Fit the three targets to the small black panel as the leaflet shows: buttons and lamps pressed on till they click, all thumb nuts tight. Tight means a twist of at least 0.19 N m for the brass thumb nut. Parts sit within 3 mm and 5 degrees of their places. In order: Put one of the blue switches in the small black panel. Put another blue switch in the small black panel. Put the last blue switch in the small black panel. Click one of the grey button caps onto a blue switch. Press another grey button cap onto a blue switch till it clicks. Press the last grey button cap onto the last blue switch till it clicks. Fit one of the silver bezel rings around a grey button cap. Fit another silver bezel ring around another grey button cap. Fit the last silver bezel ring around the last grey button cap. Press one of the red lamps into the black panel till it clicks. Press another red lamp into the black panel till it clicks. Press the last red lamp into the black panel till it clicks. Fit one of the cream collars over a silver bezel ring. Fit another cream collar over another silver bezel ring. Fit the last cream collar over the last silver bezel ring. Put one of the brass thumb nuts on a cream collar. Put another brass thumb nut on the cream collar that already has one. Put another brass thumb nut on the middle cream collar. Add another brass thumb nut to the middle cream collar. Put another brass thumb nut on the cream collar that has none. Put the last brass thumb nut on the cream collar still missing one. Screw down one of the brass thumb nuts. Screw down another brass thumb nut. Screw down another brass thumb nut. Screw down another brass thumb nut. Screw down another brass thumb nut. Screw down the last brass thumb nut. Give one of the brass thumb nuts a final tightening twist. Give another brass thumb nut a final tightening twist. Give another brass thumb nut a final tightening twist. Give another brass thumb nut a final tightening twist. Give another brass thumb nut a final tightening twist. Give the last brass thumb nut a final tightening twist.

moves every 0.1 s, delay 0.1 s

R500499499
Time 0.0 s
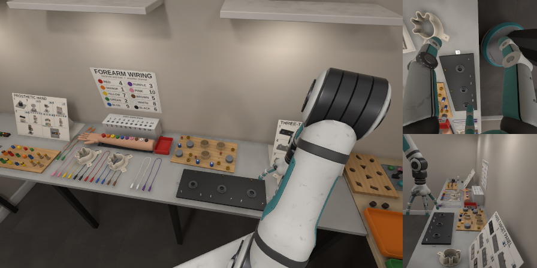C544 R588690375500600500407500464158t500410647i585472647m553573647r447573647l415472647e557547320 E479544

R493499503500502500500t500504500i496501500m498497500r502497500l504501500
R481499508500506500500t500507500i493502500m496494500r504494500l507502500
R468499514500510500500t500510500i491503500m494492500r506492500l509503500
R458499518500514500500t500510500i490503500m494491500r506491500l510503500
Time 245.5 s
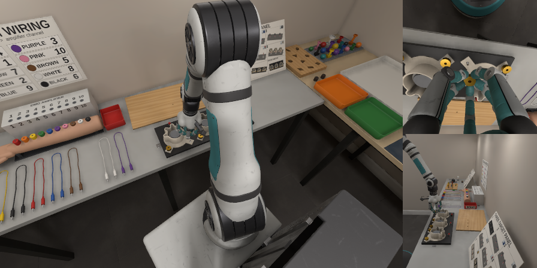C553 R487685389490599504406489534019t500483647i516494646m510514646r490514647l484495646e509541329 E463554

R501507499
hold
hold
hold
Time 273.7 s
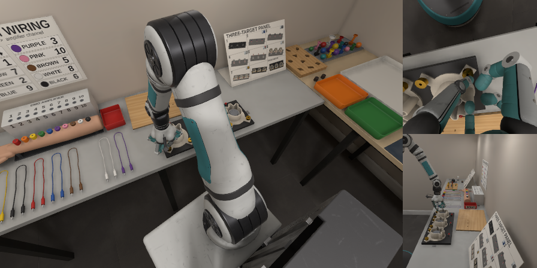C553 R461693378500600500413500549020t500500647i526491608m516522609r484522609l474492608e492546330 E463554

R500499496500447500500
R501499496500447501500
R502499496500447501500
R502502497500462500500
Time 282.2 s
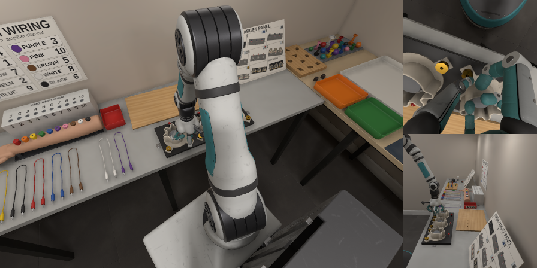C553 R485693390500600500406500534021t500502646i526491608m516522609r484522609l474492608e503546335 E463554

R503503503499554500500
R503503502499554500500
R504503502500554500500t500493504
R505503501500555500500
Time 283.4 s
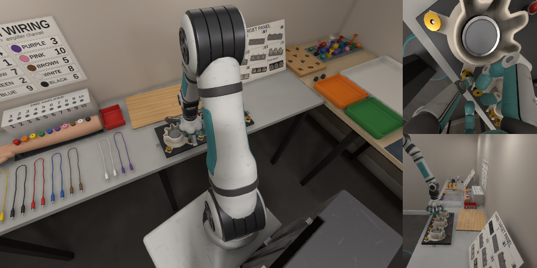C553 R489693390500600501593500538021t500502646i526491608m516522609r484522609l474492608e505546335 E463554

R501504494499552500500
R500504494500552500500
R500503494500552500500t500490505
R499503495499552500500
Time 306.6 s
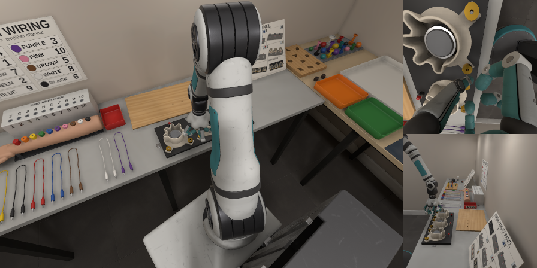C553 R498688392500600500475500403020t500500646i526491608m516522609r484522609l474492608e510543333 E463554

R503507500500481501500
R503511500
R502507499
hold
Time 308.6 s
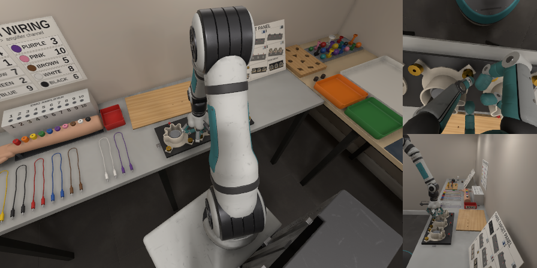C553 R498693396500600500417500555021t500501646i526491608m516522609r484522609l474492608e509547338 E463554

R503504502500554501500
R503504502500554500500
R504504501499555500500t500494503
R504504500500555500500t500494503
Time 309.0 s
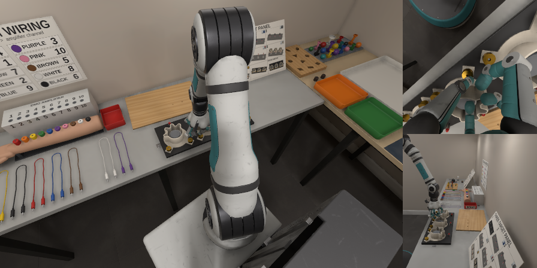C553 R499693397500600500482500598021t500501646i526491608m516522609r484522609l474492608e510547339 E463554

R504504499500554500500
R504504498500554500500t500493503
R504504498500555500500
R504504497500555500500
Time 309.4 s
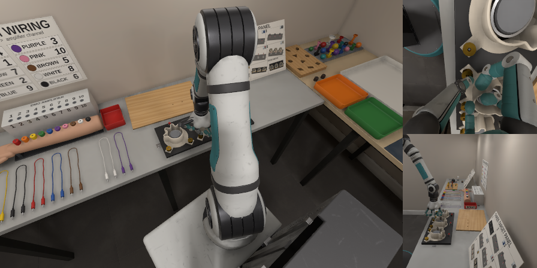C553 R500693397500600500558500581020t500501646i526491608m516522609r484522609l474492608e510547339 E463554

R503504496500554500500
R503504496500554500500
R502504495500554500500
R501504495500553500500t500493504
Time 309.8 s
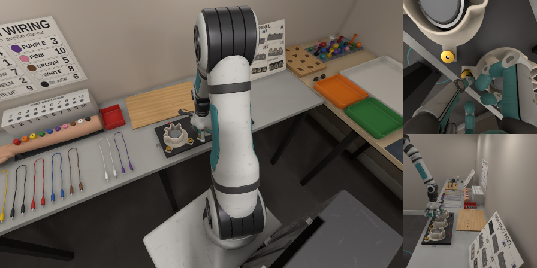C553 R501693396500600500599500515020t500501646i526491608m516522609r484522609l474492608e511547338 E463554

R500504495500552500500
R500504495500552500500t500492504
R499504495500552501500
R498504495499552501500t500491504
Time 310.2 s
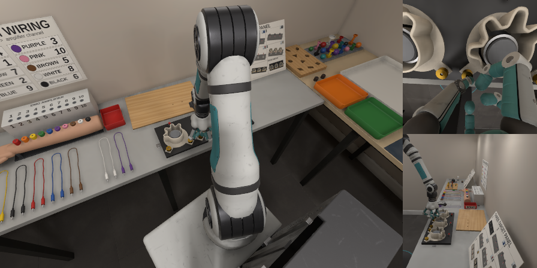C553 R501693394500600501575501434021t500502645i526491608m516522609r484522609l474492608e511546337 E463554

R498503495499550500500t500490505
R498501496499534500500t500491505
R499498497500513500500
R500497500500486500500t500492505
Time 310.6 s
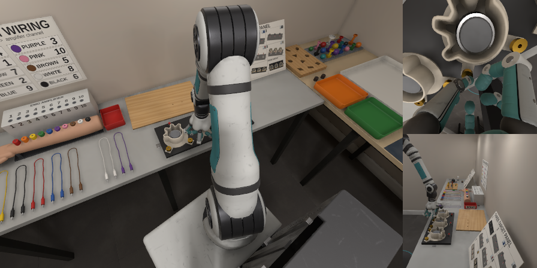C553 R500692393500600500544500410021t500499647i526491608m516522609r484522609l474492608e511546337 E463554

R501499502500463500500
R503500502500452500500t500495502
R503500502500449500500t500494502
R502501503500448500500t500495502
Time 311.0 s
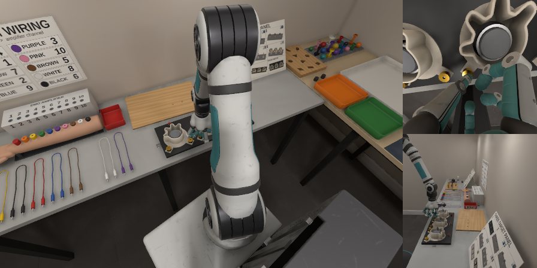C553 R501692394500600500589500454024t500495649i526491608m516522609r484522609l474492608e511546337 E463554

R501501503500448500500t500497501
R501501503500448501500t500499500
R500501503500448501500t500501499
R499501503500447500500t500502499
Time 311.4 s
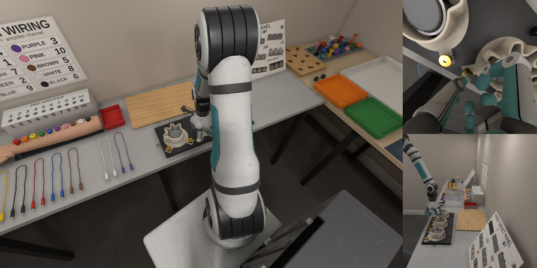C553 R501692396500600500596500529023t500495649i526491608m516522609r484522609l474492608e511546338 E463554

R499500503500446500500t500501499
R498500502500446500500t500501499
R498500501500446500500t500503499
R497499501500446500500t500501500
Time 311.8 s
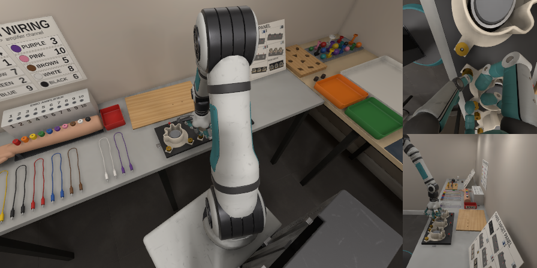C553 R500692397500600500545500589022t500497648i526491608m516522609r484522609l474492608e511547338 E463554

R497499500500446500500t500501500
R497499499500447501500t500502499
R497499499500447501500
R497499498501447500500
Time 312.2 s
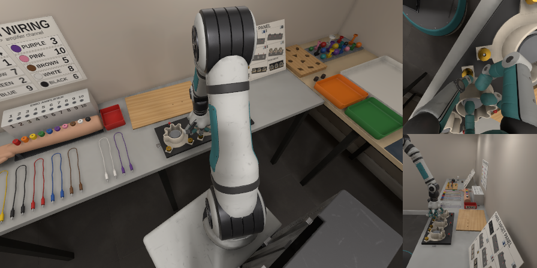C553 R499692397500600500467500594021t500499647i526491608m516522609r484522609l474492608e510547338 E463554

R497500497501446500500
R498500497500446500500
R499499497500447500500
R499499497500463500500
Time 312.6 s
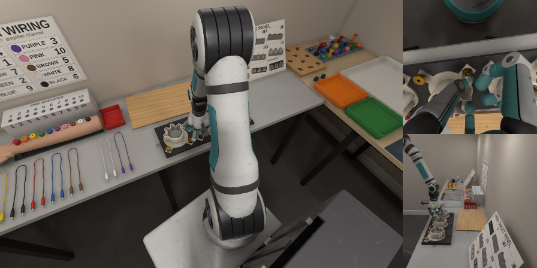C553 R498692396500600500409500542020t500500647i526491608m516522609r484522609l474492608e509547338 E463554

R500499498500484500500
hold
hold
R500500498500478500500
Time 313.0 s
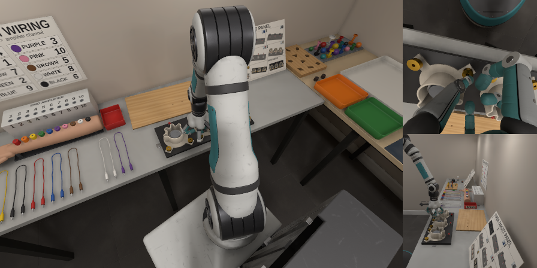C553 R497692396500600500404500529020t500500647i526491608m516522609r484522609l474492608e509547337 E463554

R500500496500456500500
R501499495500448500500
R502499496500448500500
R502499496500449500500
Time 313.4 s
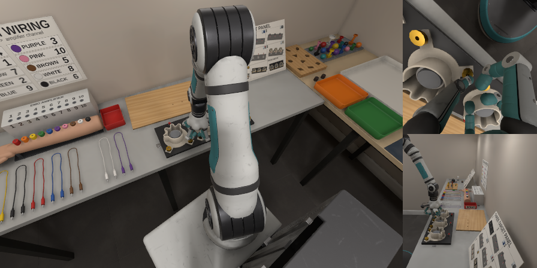C553 R498692394500600500409500459020t500500647i526491608m516522609r484522609l474492608e509546337 E463554

R502499497500449500500
R503499497500449501500
R504499498500449501500
R504500498500451500500
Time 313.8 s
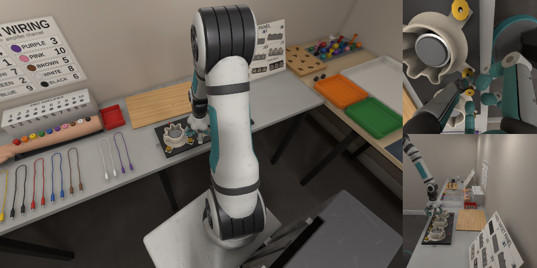C553 R498692393500600500462499407020t500500647i526491608m516522609r484522609l474492608e510546336 E463554

R503502499501468500500
R501505499500490500500
R500504499500517500500
R498504498500539500500
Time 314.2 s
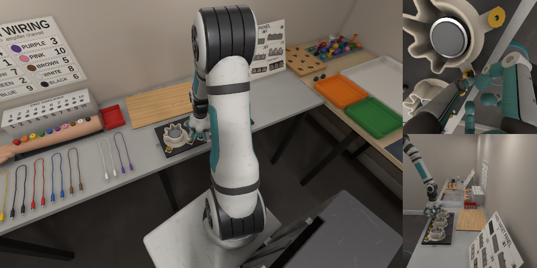C553 R499693394500600500480500402021t500502645i526491608m516522609r484522609l474492608e510546337 E463554

R497504499500550500500
R497504500499552500500t500497502
R497504500499553500500t500496502
R497504501500553500500
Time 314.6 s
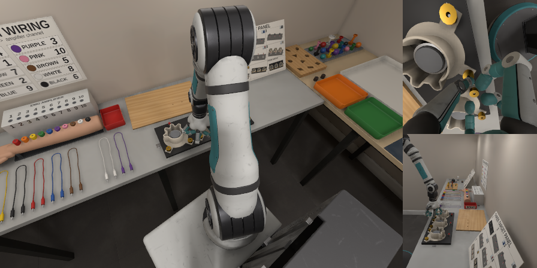C553 R498693394500600500419500442021t500502645i526491608m516522609r484522609l474492608e509547338 E463554

R497504502500553500500t500495503
R498504502500553501500
R499504503500554501500
R500504503499555500500t500495502
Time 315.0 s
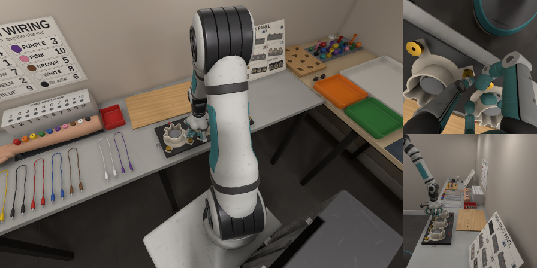C553 R497693396500600500401500516021t500501646i526491608m516522609r484522609l474492608e509547338 E463554

R501505503499555500500
R502505503500555500500
R502504503500555500500t500495503
R503504502500555500500t500496503
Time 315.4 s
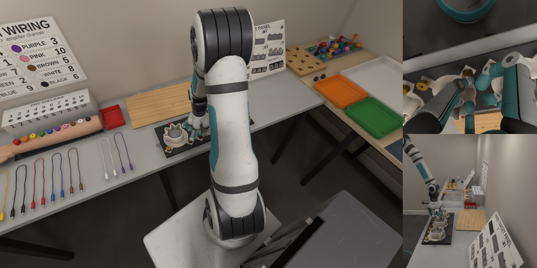C553 R498693397500600500443500582020t500500646i526491608m516522609r484522609l474492608e509547339 E463554

R504504501500555500500
R504505500500555500500t500495503
R504505500500555500500
R505505499500555500500
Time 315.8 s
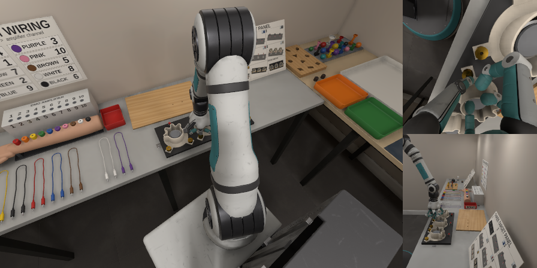C553 R500693397500600500529500596021t500501646i526491608m516522609r484522609l474492608e510547339 E463554

R504505498500555500500
R504505497500555500500t500494503
R504505497500555500500t500493503
R503505496500555500500
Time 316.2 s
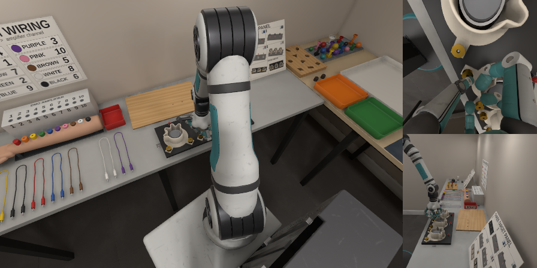C553 R501693396500600500589500545021t500501646i526491608m516522609r484522609l474492608e511547339 E463554

R502505496500554500500
R502504495500553500500
R501504495499553500500t500493504
R500504494499553500500
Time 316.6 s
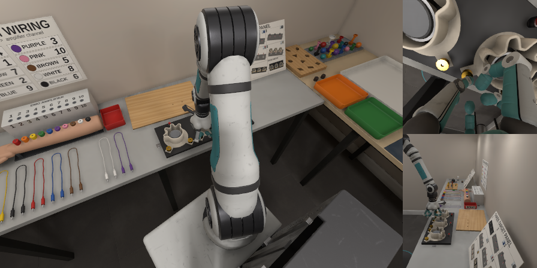C553 R501693395500600500598500479021t500501646i526491608m516522609r484522609l474492608e511547338 E463554

R499504494500553500500
R498504495500552500500t500492504
R498504495499552500500t500491505
R498502496499537500500
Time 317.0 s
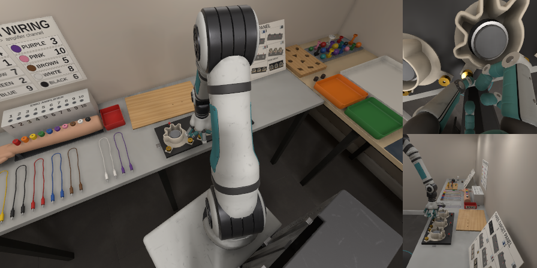C553 R500693394500600500556500417021t500502645i526491608m516522609r484522609l474492608e510546337 E463554

R499498497499516500500
R500498499500489500500t500491505
R501499501500466500500t500492504
R503500502500453500500t500495502
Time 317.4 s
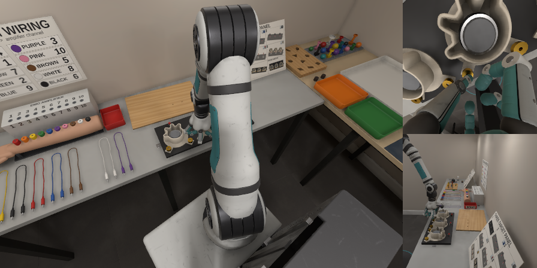C553 R500692393500600500564500423022t500496649i526491608m516522609r484522609l474492608e511546337 E463554

R503501503500449501500t500497501
R502501503500448501500
R501501503500449500500
R501501503500449500500t500498500
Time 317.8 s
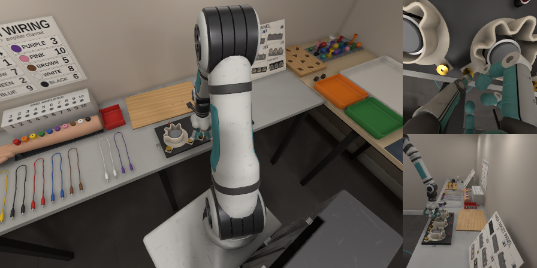C553 R501692395500600500599500489023t500496649i526491608m516522609r484522609l474492608e511546337 E463554

R500501503500448500500t500499500
R500501503500447500500
R499500503500446500500
R498500502500446500500
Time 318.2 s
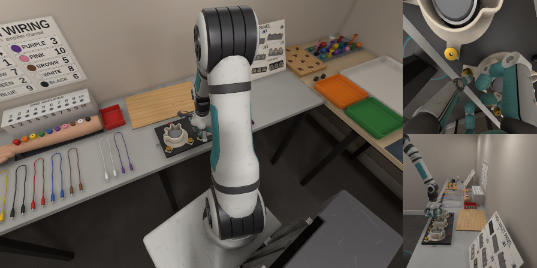C553 R501692396500600500577500563023t500496648i526491608m516522609r484522609l474492608e511547338 E463554

R498500501500457500500t500501500
R499500500500478501500t500501499
Rt500502499
Rt500502498
